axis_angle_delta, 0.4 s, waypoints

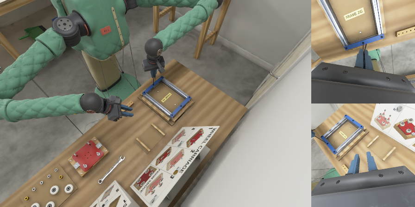R 661 -326 170, 41 58 -70, 81 -58 0, 22. L 577 -65 151, 0 0 -100, -53 -85 0, 2. Base. Camera 1018 -549 974, -32 37 -87, 74 67 2

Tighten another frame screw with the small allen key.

right position: 0.0 0.0 0.0
left position: 0.0 0.1 -1.0; gripper: 0.0
base: 0.0 0.0 0.0
